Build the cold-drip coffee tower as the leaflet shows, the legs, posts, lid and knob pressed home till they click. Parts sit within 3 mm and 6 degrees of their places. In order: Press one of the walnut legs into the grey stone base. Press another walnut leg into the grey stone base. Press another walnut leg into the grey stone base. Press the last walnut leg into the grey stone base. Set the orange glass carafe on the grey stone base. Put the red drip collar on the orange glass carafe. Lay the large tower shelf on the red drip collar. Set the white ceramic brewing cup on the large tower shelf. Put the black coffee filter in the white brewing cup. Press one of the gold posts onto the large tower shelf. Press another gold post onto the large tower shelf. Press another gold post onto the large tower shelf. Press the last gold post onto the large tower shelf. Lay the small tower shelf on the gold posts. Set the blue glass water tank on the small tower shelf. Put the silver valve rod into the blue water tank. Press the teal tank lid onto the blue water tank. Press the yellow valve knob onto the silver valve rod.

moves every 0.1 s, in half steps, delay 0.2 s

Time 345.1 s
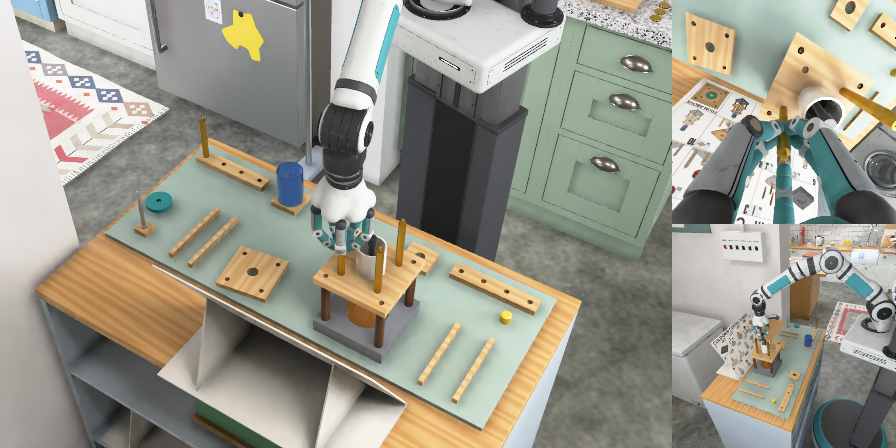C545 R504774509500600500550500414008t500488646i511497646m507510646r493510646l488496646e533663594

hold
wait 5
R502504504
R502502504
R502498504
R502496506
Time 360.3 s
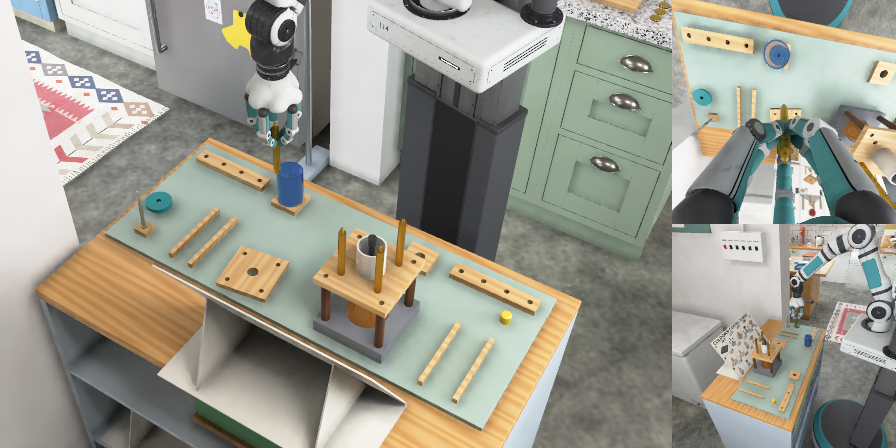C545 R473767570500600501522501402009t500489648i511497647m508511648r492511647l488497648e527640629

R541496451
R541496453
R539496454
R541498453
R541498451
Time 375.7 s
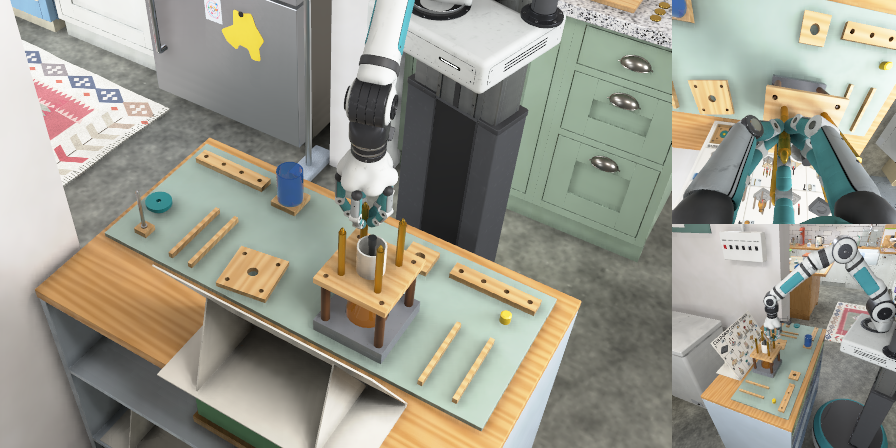C545 R514774525500600500522500402014t500487647i513496646m509512647r490513646l486496647e538651604

Rr500501500
Rr501498500
Rt500501500
Rr501498500
R500496502
R500486502
R500474504
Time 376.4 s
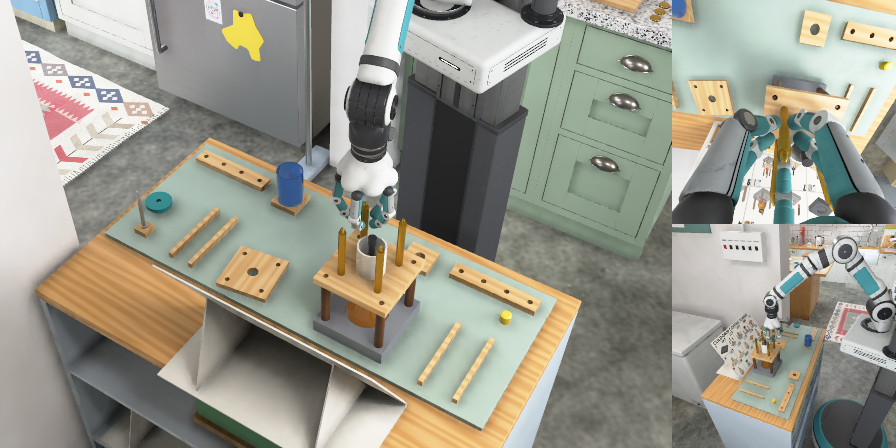C545 R514774525500600500522500402024t500481647i519494647m512516647r488516646l481494647e538651604

R500464504
R500456504
R498452504
R500454504
R500462504
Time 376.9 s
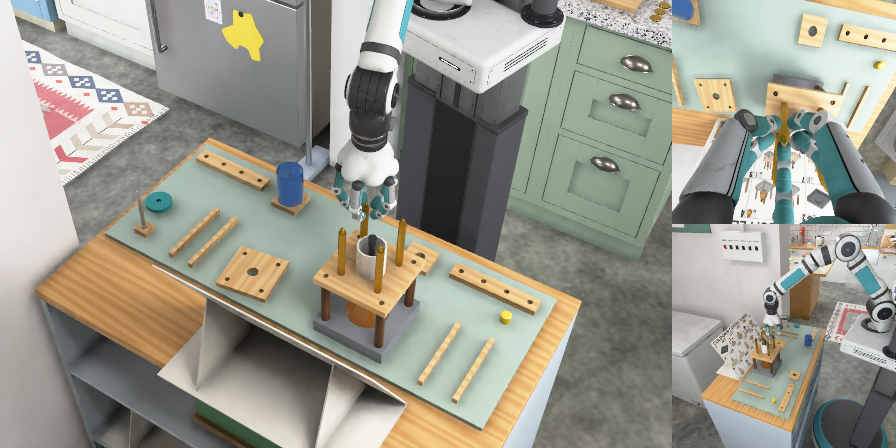C545 R514767525500600500522500402023t500481647i519494647m512516647r488516646l481494647e539648607

R500474504
R500486502
R500494502
hold
hold
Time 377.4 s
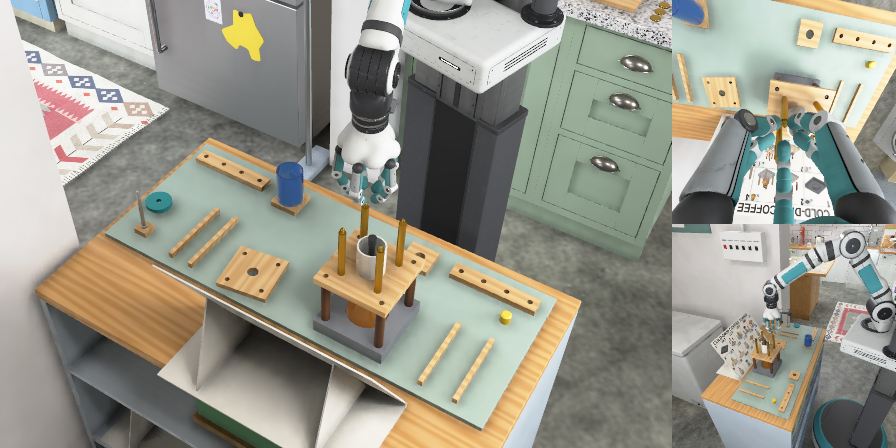C545 R514759525500600500522500402023t500481647i519494647m512516647r488516646l481494647e540646610

R481498511500506500500t500496500i503499500m502502500r498503500l497499500
R461498518500514500500t500493500i506498500m504505500r496506500l494498500
R441500523500520500500t500490500i509497500m506508500r494508500l491497500
R428500528500522500500t500489500i511496500m506509500r493509500l489497500
R422500533500524500500t500489500i512496500m507510500r493510500l489496500
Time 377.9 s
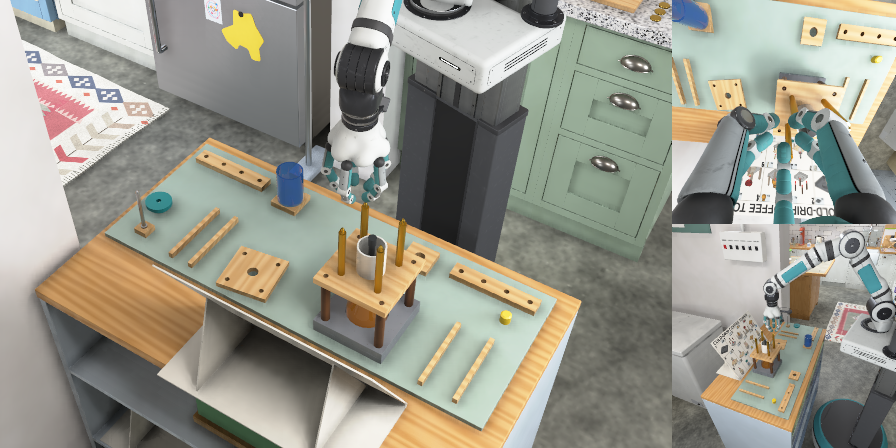C545 R508759527500600500515500401032t500476647i522493647m514519646r486519646l478493647e539646611

R422500535500526500500t500489500i512496500m507510500r493510500l489496500
R424508535500526500500t500489500i512496500m507510500r493510500l489496500
R424518531500524500500t500489500i511496500m507510500r493510500l488496500
R429534524500524502500t500489500i511496500m507510500r493510500l488497500
R435546518500522502500t500489500i511496500m507510500r493510500l488497500
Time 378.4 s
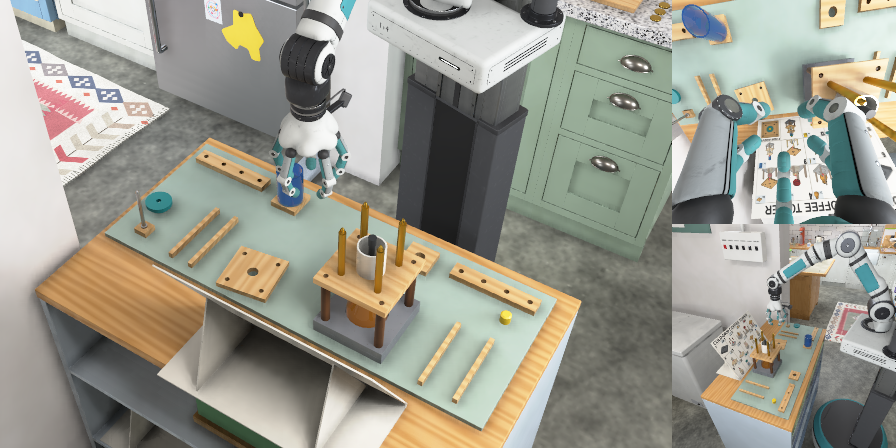C545 R487760535501600500492500400066t500459647i539488647m524533646r476533646l462487647e530647613

R439554516500520500500t500488500i511496500m507509500r493510500l489497500
R441556514500520500500t500488500i512496500m507509500r493510500l489496500
R443560513498522502500t500489500i512496500m507509500r493510500l489496500
R447562513498520502500t500489500i512496500m507510500r493509500l489496500
R457568511500518502500t500489500i511497500m507510500r493509500l488496500
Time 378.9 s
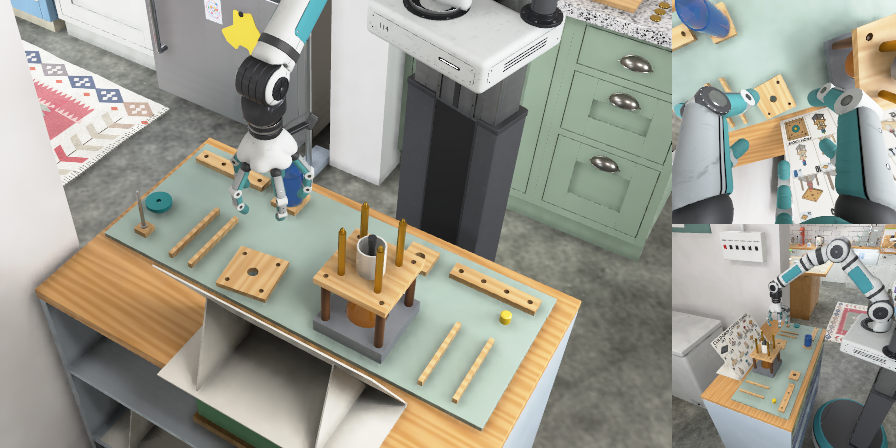C545 R469774538501600501471501404102t500441647i555482647m534547647r466547646l445482647e520655608

R466574508500514502500t500489500i511497500m507510500r493509500l488496500
R480578505t500489500i510497500m507509500r494509500l489496500
R490582505498502500500
R496584504
R500584504
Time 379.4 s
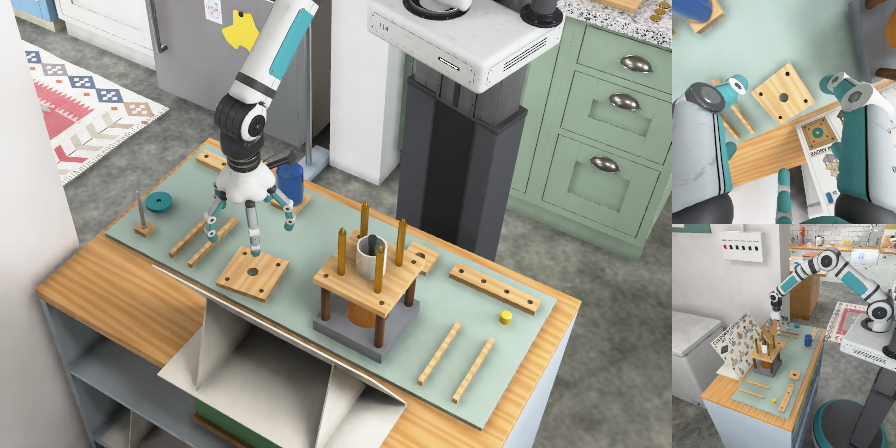C545 R460795539500600501460501408136t500424647i572477647m545561647r456561647l427476647e510667602

R502584502
R500582502
R500564502
R500538502
R502516502
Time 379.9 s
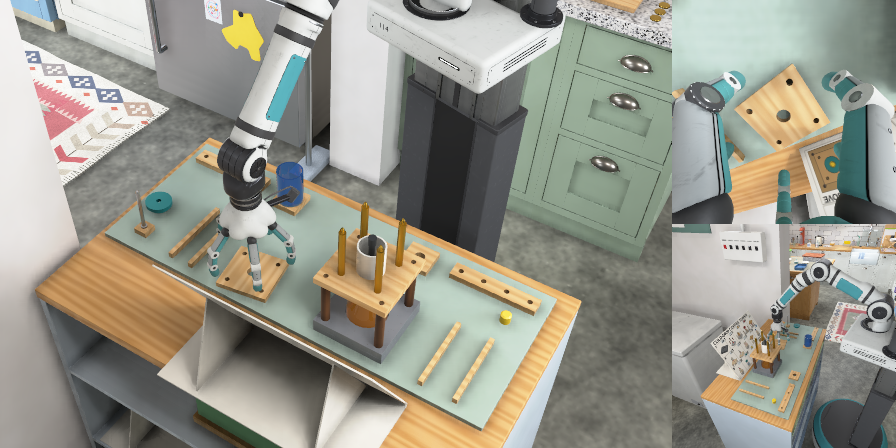C545 R460818539501600500460501408141t500421647i574476647m546563647r455563647l426476647e505681596

hold
R500498502
hold
hold
R498500502
R498504500
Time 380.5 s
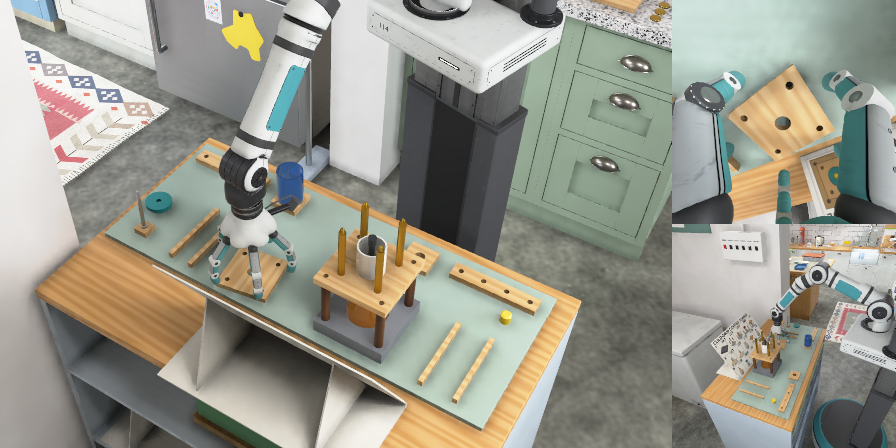C545 R460822539500600500460500408141t500421647i574476647m546563647r455563647l426476647e504685595

R500508500
R502512500
R500514500
R500514500
R500514502
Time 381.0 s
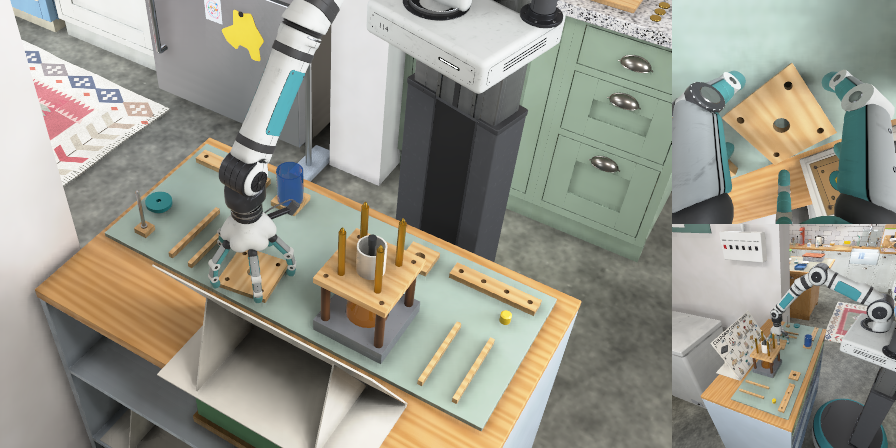C545 R460825539500600500460500408141t500421647i574476647m546563647r455563647l426476647e503687594

R500514504
R500510504
R500504502
R500500502
hold
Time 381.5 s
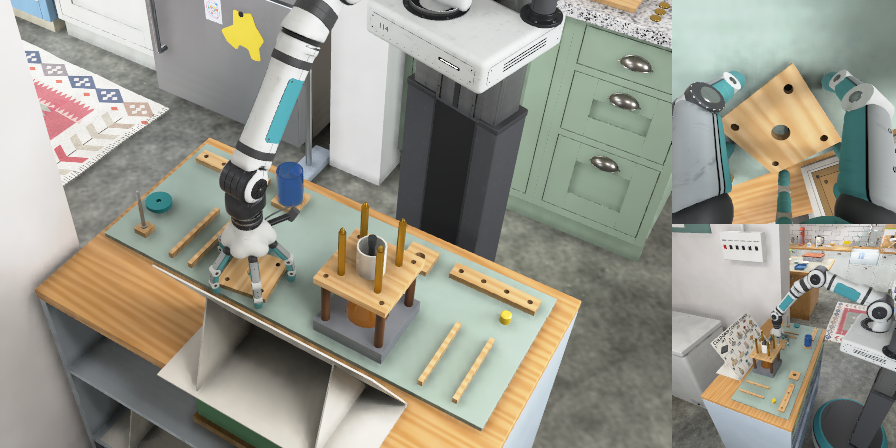C545 R460828538500600500460500408141t500421647i574476647m546563647r455563647l426476647e503690593

hold
hold
Rl500501499
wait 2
R500500504t500504500i498501500m498498500r502497500l502501500
Rt500505500i496501500m497497500r503496500l506502501
Rr503496500
Rt500503500i496501500m497496500r503496500l506501500
Ri496501500m497496500r503496500l505501500
Rt500502500i496501500r503495500l505501500
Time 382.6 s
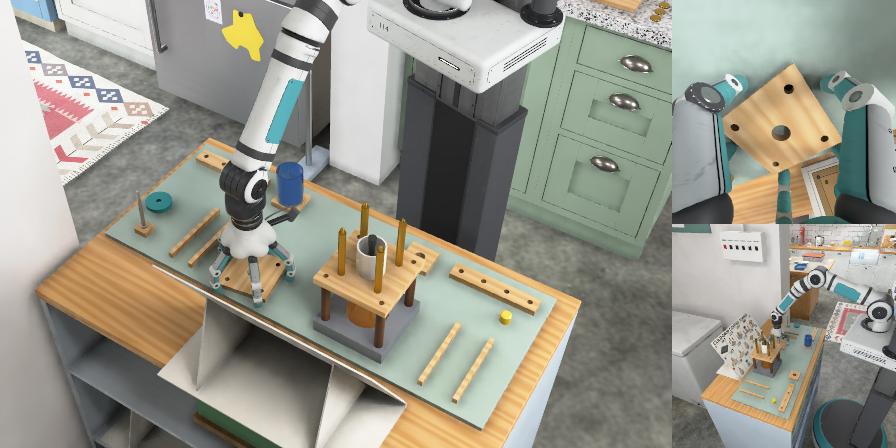C545 R459829538500600500460500408133t500426647i571477647m544561647r457560646l428477646e503691593

Rt500502500i495502500m497496500r503495500l506502500
Rt500503500i495502500m497496500r503495500
Rt500503500i495502500m497496500r503495500l506502500
Rt500503500i495502500m497496500r500500501l506502501
Rt500503499i495502500m497495500l506502500
Rt500499499i495502500m500499500l506502500
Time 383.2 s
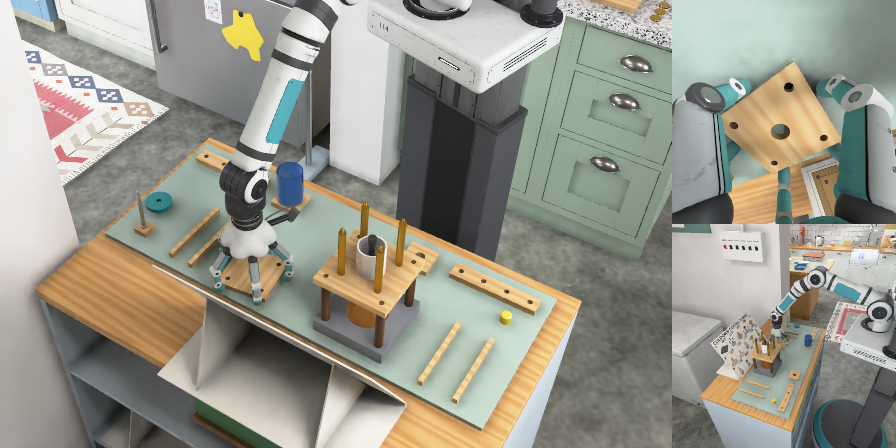C545 R460828538500600500460500408121t500430647i566479646m540556646r461554646l435479646e503691593

Rt500498500i495501500r499501500l505502500
R500502502t500504501m497496501r502496500
Rt500512501i486504500m491487500r508489500l514504500
R500498502t500518500i477507499m486480499r514481499l522507499
R502496504t500519499i475508497m485478497r515480497l525508497
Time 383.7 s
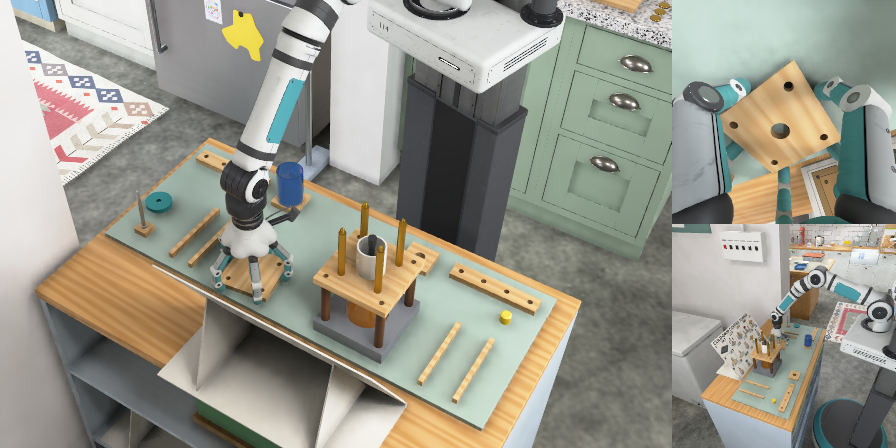C545 R460828538500600500460500408121t500430646i562480646m539554646r461554647l439480646e503691593

R502492504m489480498r512480498l525508497
R502486502m493480498r507481498
R500484500i475508497m495480498r505481499l525507497
R500484502m496480498r504481498
R500488504
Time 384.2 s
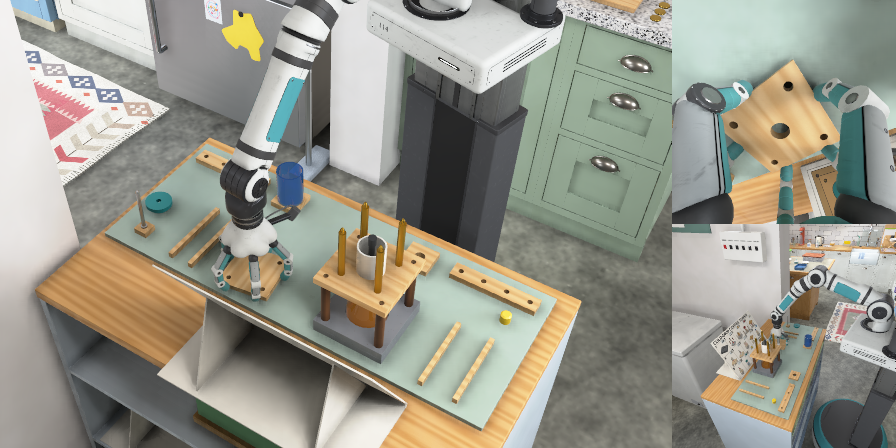C545 R460827538500600500460500408111t500432647i561481646m532551647r467551646l440481646e503689593

R498490504i475507497m497479498r503480498
hold
R500496502m498478498r502479498
hold
hold
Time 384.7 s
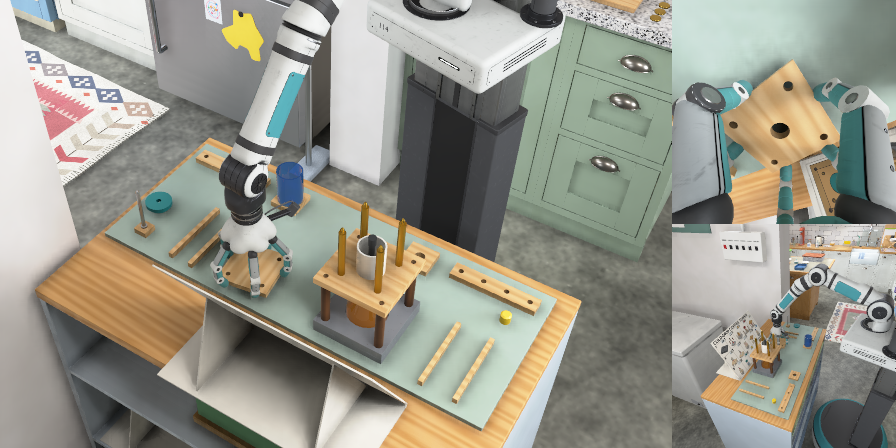C545 R460825538500600500460500408111t500432646i561480646m533551647r467551647l440481646e503688594

Rm499478498r501479498
hold
Rm501478498r500479498
hold
R500494502m502478498r498479498
R502482504
R504464504
R504446504
R506434504
R508430504
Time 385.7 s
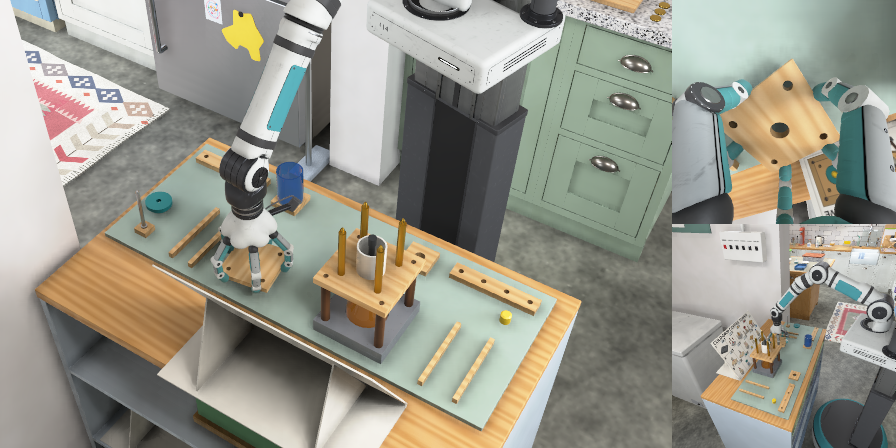C545 R460820538500600500460500408111t500431646i561480646m534550647r466550647l440480646e504685594

R512432501
R514434497502502500500
R514432495502504500500
R514432495500504500500
R514434495
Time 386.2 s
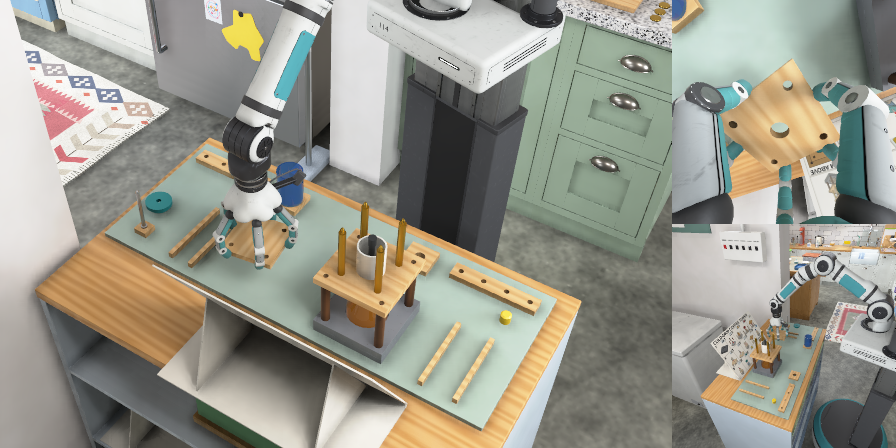C545 R463802538500600500459500409111t500431646i561480646m534550647r466550647l440480646e509673599

R516434497500504500500
R518432497
R518430497500502498500
R518430499500502498500m502479498r497480498l525506497
R518430499500504500500
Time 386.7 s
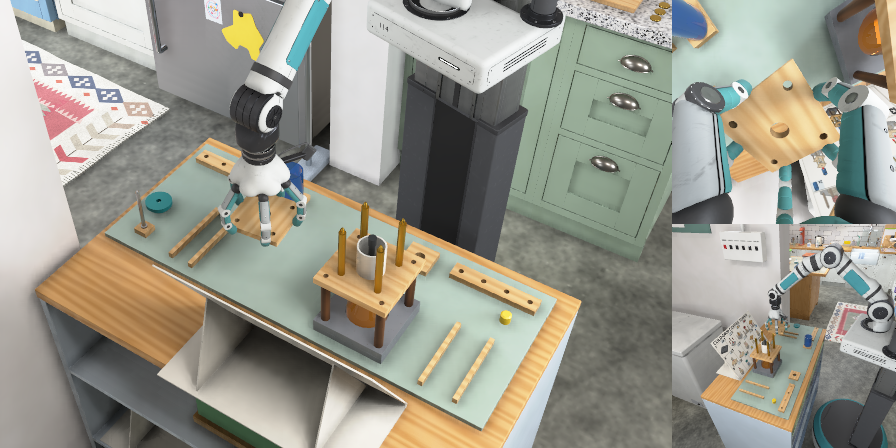C545 R467784536500600500456500410111t500431646i561480646m534550647r466550647l440480646e515662603

R516432499500504500500
R516432499
R516432497500502500500
R520434495500504500500
R525440490500504500500
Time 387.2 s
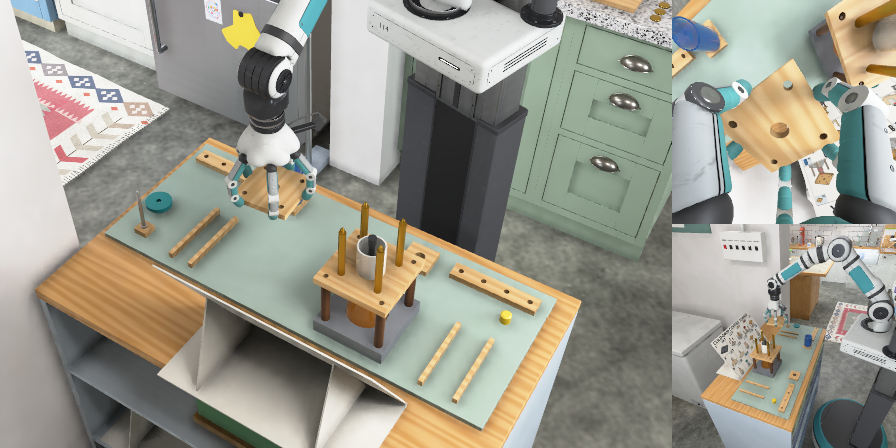C545 R472766535500600500454500411111t500431646i560480646m534550647r466550647l440480646e521654609

R537454484500504500500i475507497
R547472477
R554484471500502500500
R558492469
R558494471498504500500
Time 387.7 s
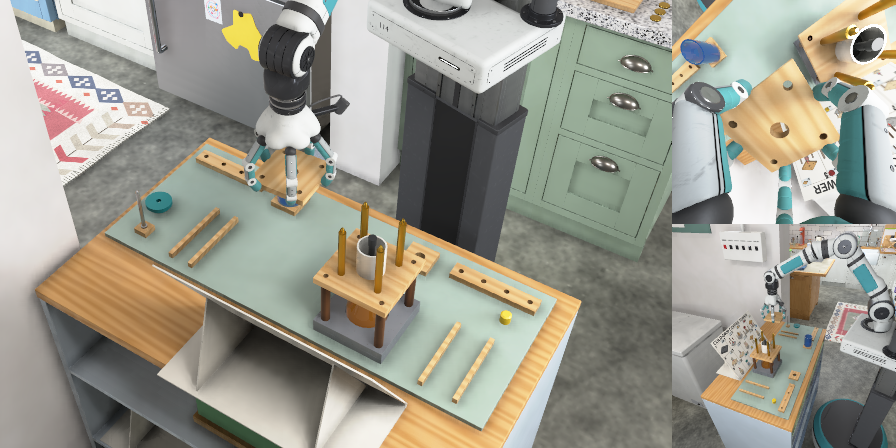C545 R482754530499600500451500413111t500431646i560480646m534550647r465550647l440480646e527649611

R556496471
R558496471500502498500i475506497m503480498r498481498
R560496470500502498500
R560496470498504500500
R558496471
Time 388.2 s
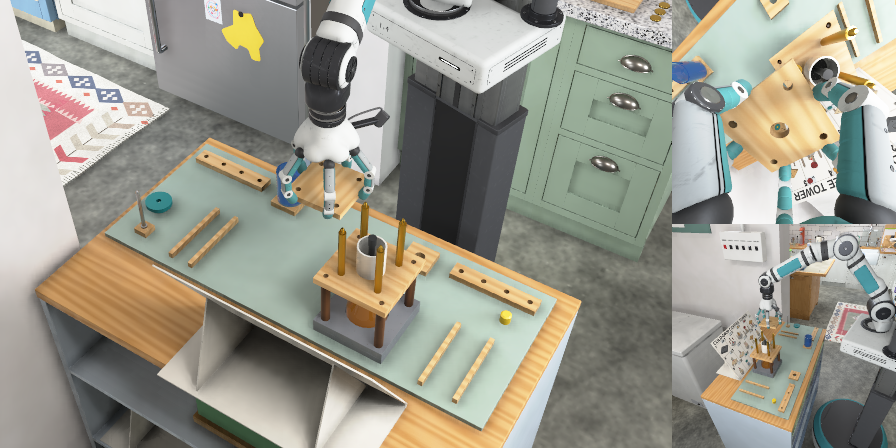C545 R498753521500600500448500414111t500431646i560480646m534550647r466550647l440480646e533649608

R556502471500502500500
R552508471
R539514478
R523514487l525505497
R510508493
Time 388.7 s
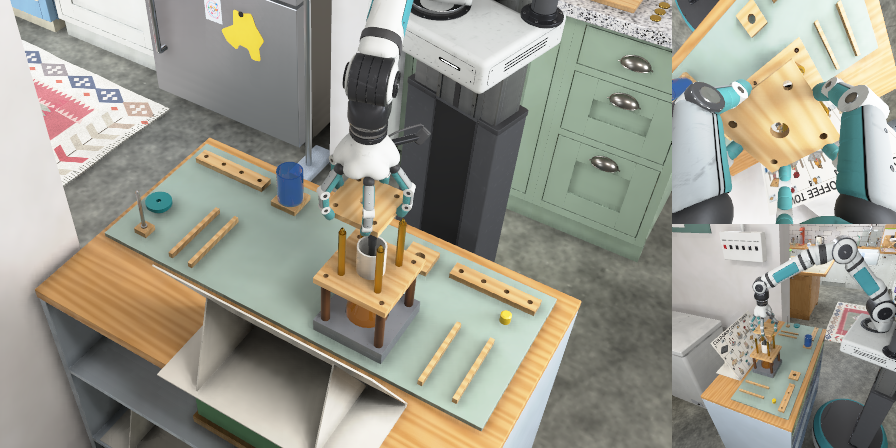C545 R513755512499600500446499416111t500431646i560479646m534550647r466550647l440480646e539651604

R502504500
R498506502
R498508502
R500508502
R500506504
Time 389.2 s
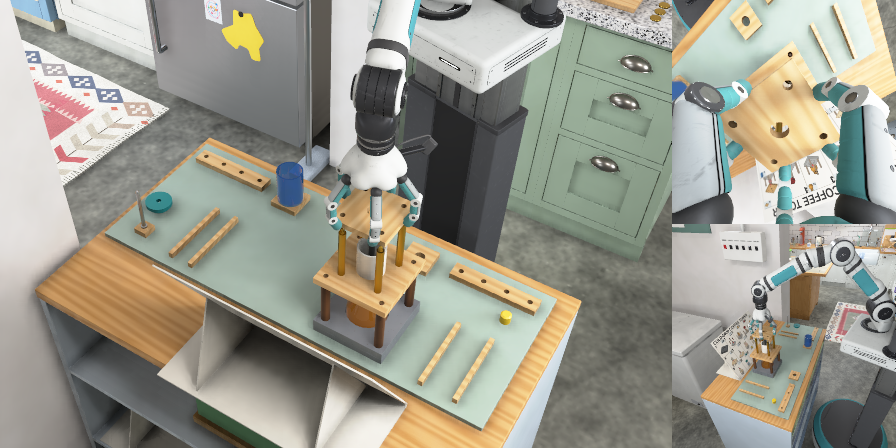C545 R515758510499600500447499415111t500431646i561479646m534550647r466550647l440480646e540653601

R502506504
R500504502i475505497m503481498r498482499l525505497
R500502502
R500498504
hold
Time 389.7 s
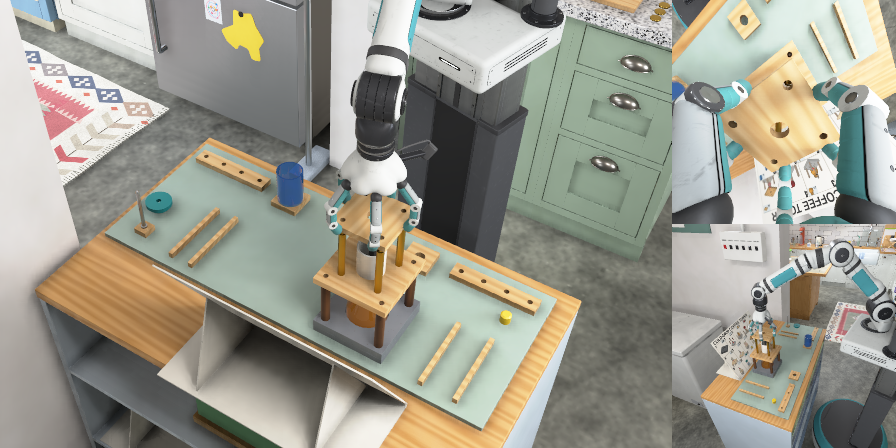C545 R515760510499600500447499415111t500431646i561479646m534550647r466550647l441480646e539654600

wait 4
R500498502
hold
R500500502
R500500500500502500500
R498502500m503482499r497483499l525504497
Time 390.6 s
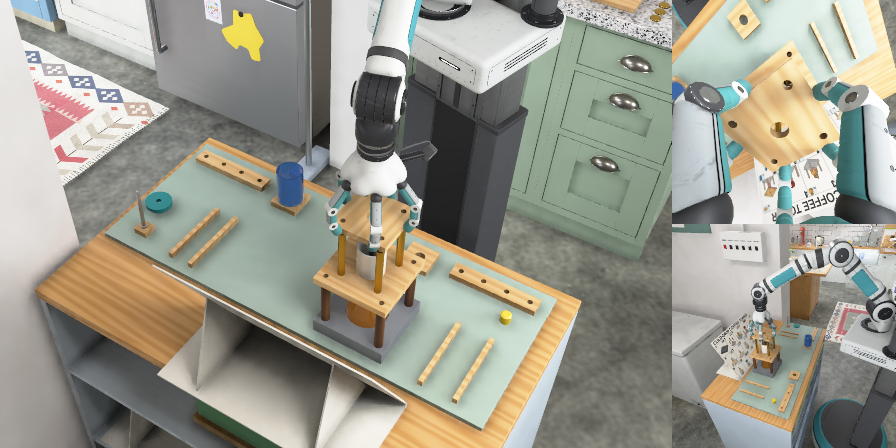C545 R515761510499600500447499415111t500431646i561479646m534550647r466550647l441479646e539654600

R498504502
R500504504
R500502504
R500502504
R500502502
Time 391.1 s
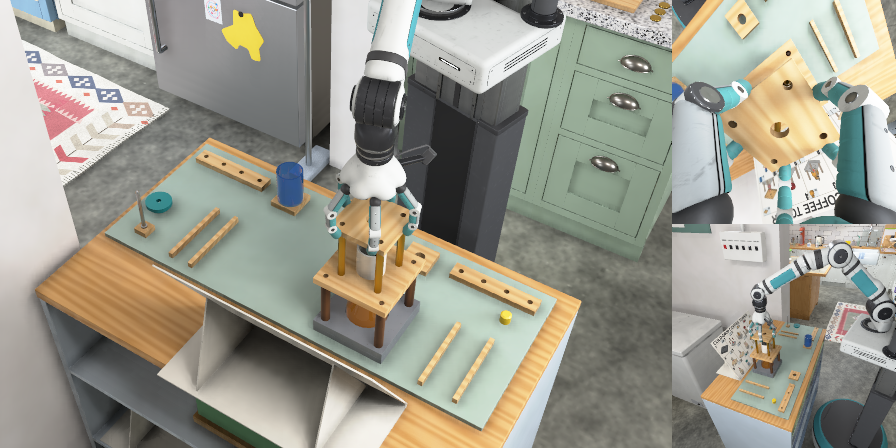C545 R515762509499600500446499416111t500431646i561479646m534550647r466550647l441479646e539655599

R500502502
R500500504
hold
hold
hold
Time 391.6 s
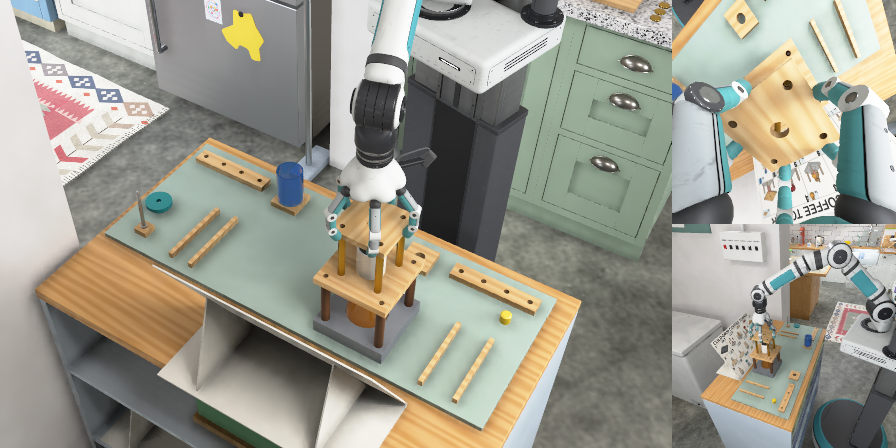C545 R515763509499600500446499416111t500431646i561479646m534550647r466550647l441479646e539655599

R500498502
R500500502
R500502502i475505498l526503497
R500504504
hold
R500502504i473505497m503483498
hold
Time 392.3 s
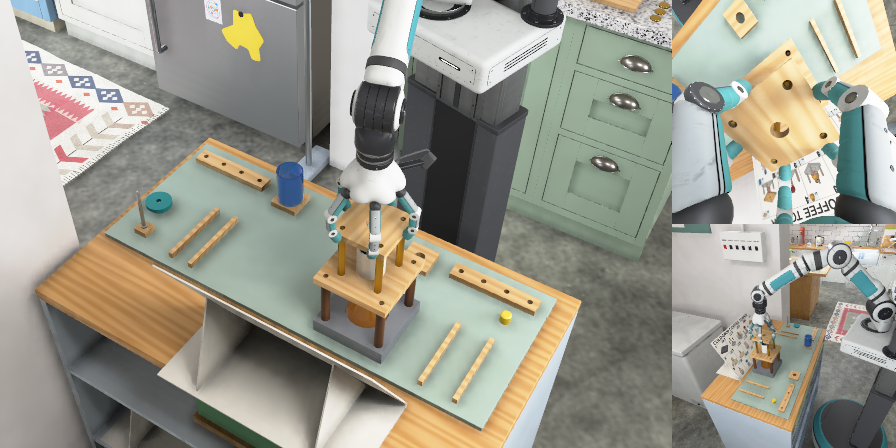C545 R515764509499600500446499416111t500430646i561479646m534550647r466550647l441479646e539656598

hold
hold
Rt500520500i474505497
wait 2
Rt500510501i487502500m499493500r501493500l513502500
Rt500501500i500500501m500501500r500501500l500501500
Rt500499500i501500500l499500500
Rm501500500r499500500
Ri500499500m502500500r498500500l500499500
Rt500499500i500499500l500499500
Rt500496500i504498500m504504500r496504500l495498500
Rt500494500i509498500m509510500r491509500l491498500
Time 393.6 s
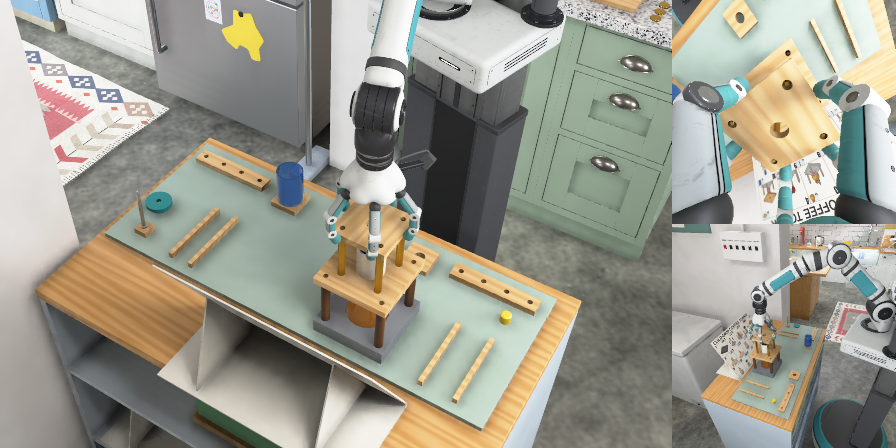C545 R515765509499600500446499416115t500428646i563478647m535552647r465551647l438479646e539656598

Rt500493500i511498500m510511500r490511500l489498500
Rr492509499l491498500
Rt500499501i504500500l495499500
hold
Rt500502500
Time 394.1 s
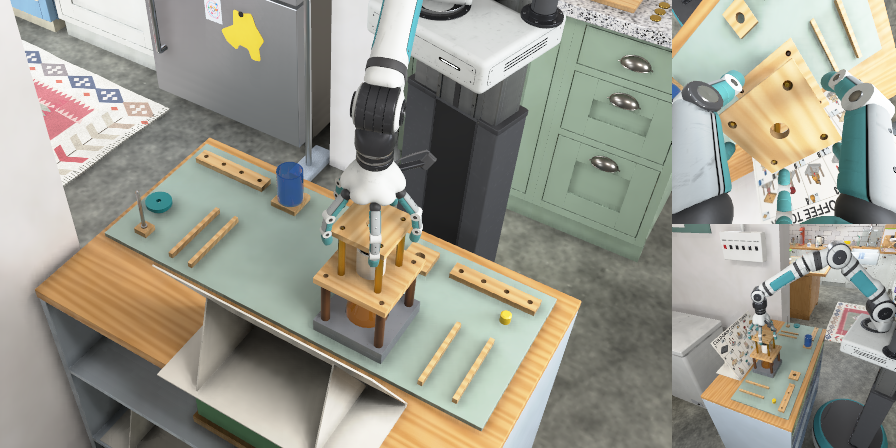C545 R515765509499600500446499416141t500420646i574475647m545563647r455563647l427476647e539656598

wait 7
R500494504
R500486506
R500476506
R500468504
R498470502
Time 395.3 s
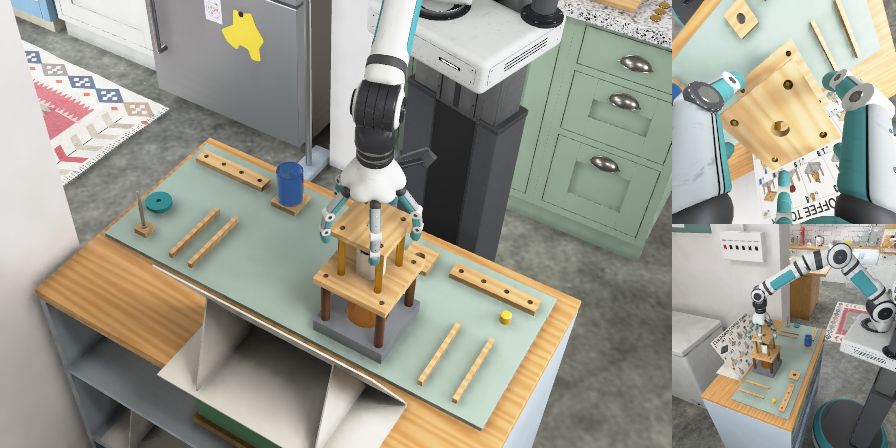C545 R515763510499600500446499416141t500422646i574476647m546563647r454564646l426476647e539655599

R498476504
R500486504
R500492502
hold
hold
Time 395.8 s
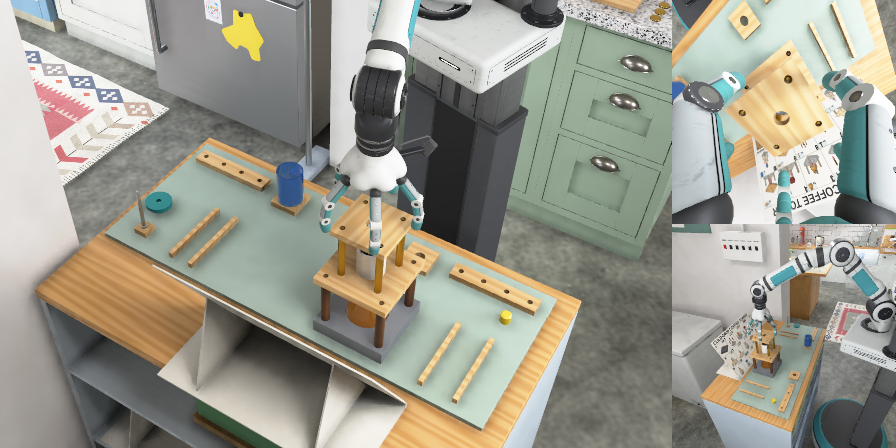C545 R515757510499600500446499416141t500422646i574476647m546563647r454564646l426476647e540654601

hold
R491498523498494500500t500503500i497501500m499498500r502496500l503501500
R483498543500486500500t500507500i494502500m496495500r504494500l506502500
R474496564500478500500t500510500i491503500m495492500r506491500l509503500
R470498576500474498500t500510500i490503500m494491500r507491500l510504500
R465498582500472498500t500507500i489504500m493491500r507491500l511504500
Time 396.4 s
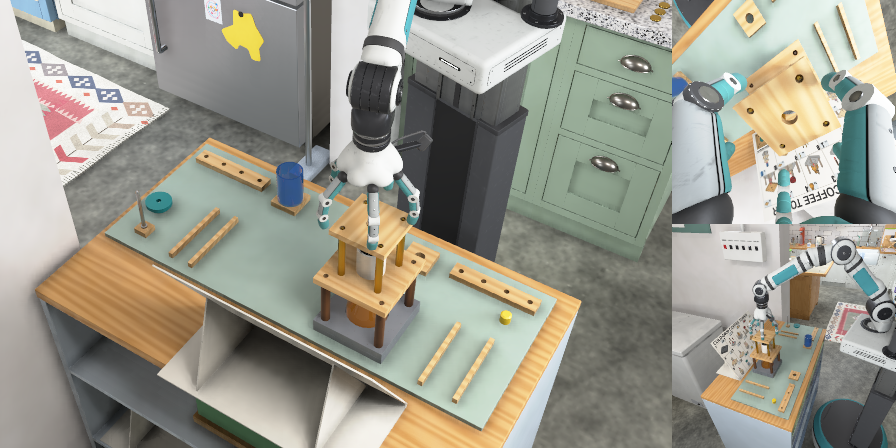C545 R513757513499600499450499413135t500425646i572477647m544561647r455561646l429476647e539651603

R463498584502472500500t500505500i489504500m493491500r507491500l511504500
R465500586502472500500t500504500i489504500m493491500r507491500l511504500
R465504584502472500500t500506500i489503500m493491500r507490500l511504500
R469512580502472500500t500507500i489503500m493490500r507490500l511504500
R470520576500474500500t500508500i489504500m493490500r506491500l511503500
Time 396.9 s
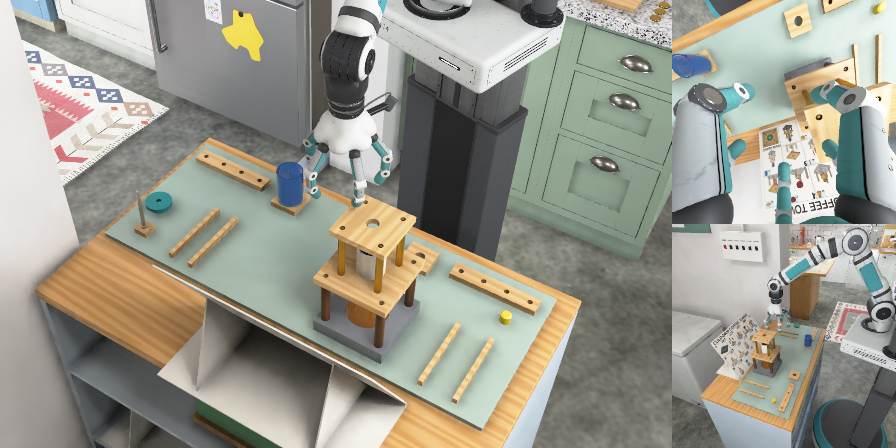C545 R503758535500600499474500403105t500436646i556482647m535548647r466547646l444482647e537643616

R472528574500474500500t500509500i495502500m497496500r503496500l505501500
R472534574502472502500t500510500i495502500m497496500r503497500l504501500
R468540574502470502500t500510500
R466540572500470500500t500502500i493502499m496494499r504495499l507502499
R466536572500472500500t500501500i499500500m500499500r500499500l501501500
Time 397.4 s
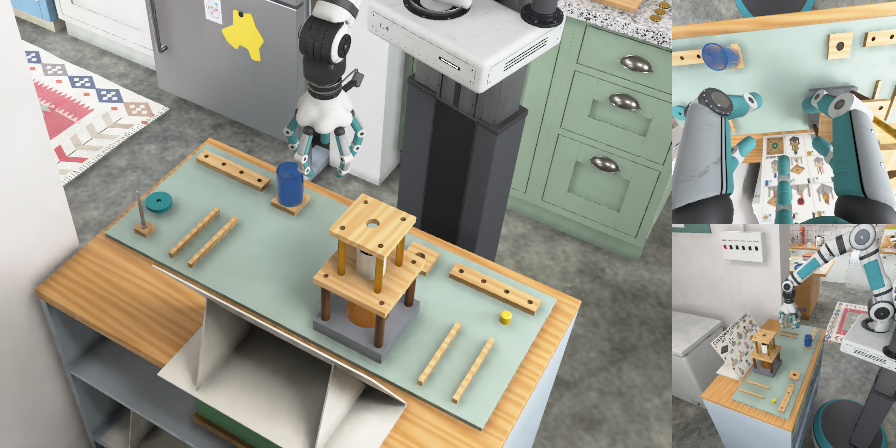C545 R495764555500600500500500400080t500449646i544486647m527538647r473537646l456486647e535639625

R468534574500472500500t500502500
R472536574500472502500t500505499i496501499m498497499r502496499l504501499
R474540576500472502500t500501500i501500500m501501500r499501500l499499500
R474540574500470500500t500501500
R474538568500472500500
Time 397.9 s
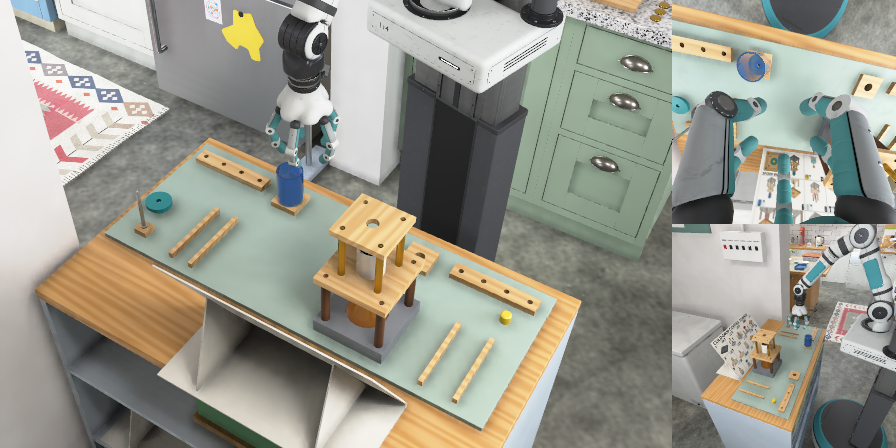C545 R486775574501600500528500404071t500455646i541487647m525534647r475534646l459487646e530639629

R479540559500476502500
R485546549502482502500
R488562537
R488574527500498500500
R491564517
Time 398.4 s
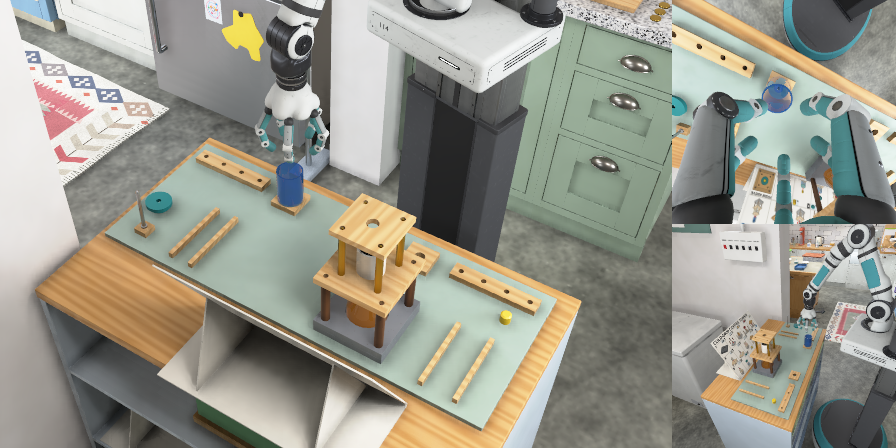C545 R479787590500600500550500413072t500456646i541487647m526535647r474536646l458486646e523641630

R494542508
R500520506
hold
hold
hold
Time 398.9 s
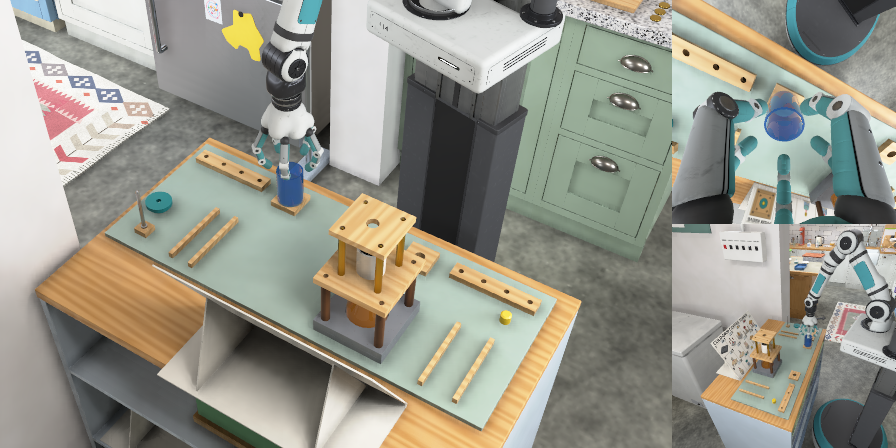C545 R477802594501600500551500414072t500456646i541487647m526535647r474536646l458486646e513648624

hold
hold
hold
R500500500
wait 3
R500502502
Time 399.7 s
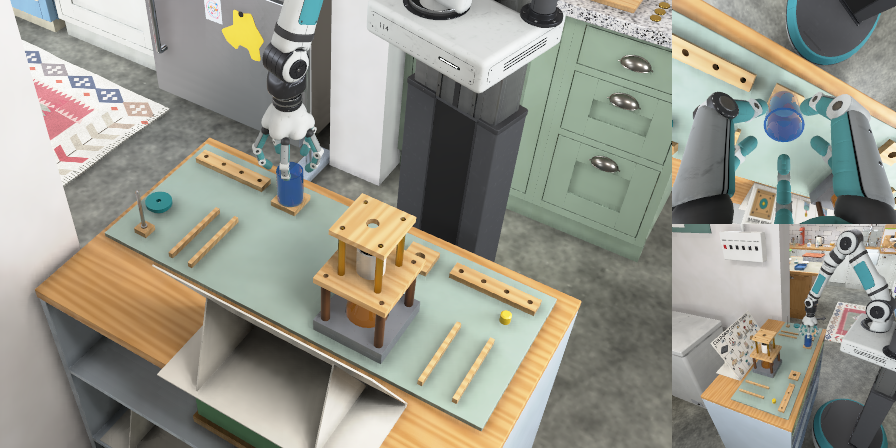C545 R477802594500600500550500414072t500456646i541487647m526535647r474536646l458486646e513649624

R500508500
R500516500
R502522500
R502522500
R500522502
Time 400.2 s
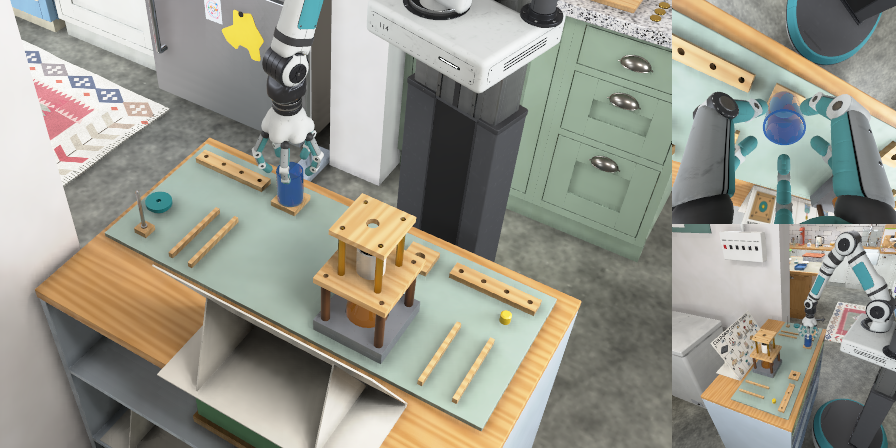C545 R477804593500600500550500414072t500456646i541487647m526535647r474536646l458486646e512650623

R500522502
R500522504
R500516502
R500510502
hold
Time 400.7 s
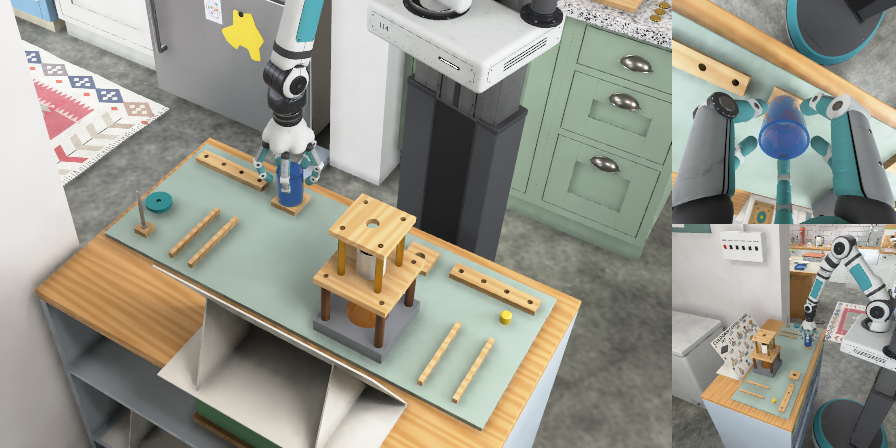C545 R477811593500600500550500414072t500456646i541487647m526535647r474536646l458486646e508654620

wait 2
Rt500503500i497501500m498497500r502498500l503501500
Rt500504500i495501500m497496500r503497500l504502500
Rt500504500m497496500l504502500
Rt500504500i495501500m497496500r502497500l504502500
Rt500504500i495502500m497496500r502497500l505501500
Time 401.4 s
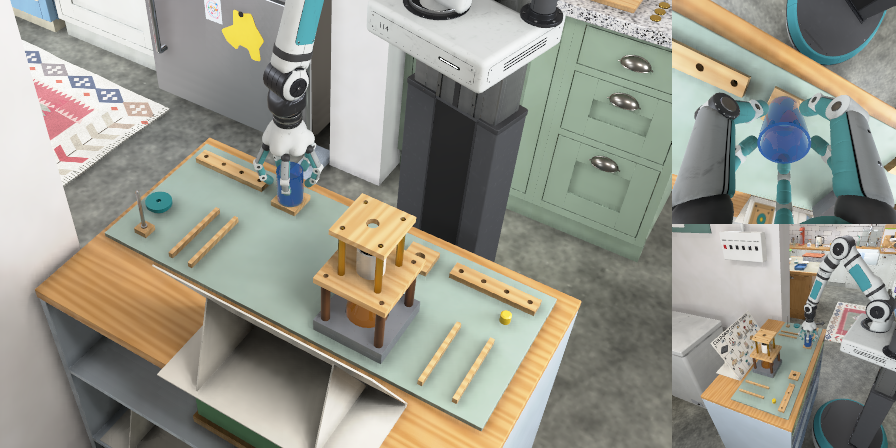C545 R477812593500600500550500414068t500459646i539487647m525533647r475534646l460487646e507655619

Rt500504500m497496500r502497500l505501500
Rt500504500i495502500m497496500r502497500l505501500
Rt500504500i495502500m497496500r502497500l504502500
Rt500504500i500500499m499500500r502497501l500501500
Rt500499500i501500500r502497501
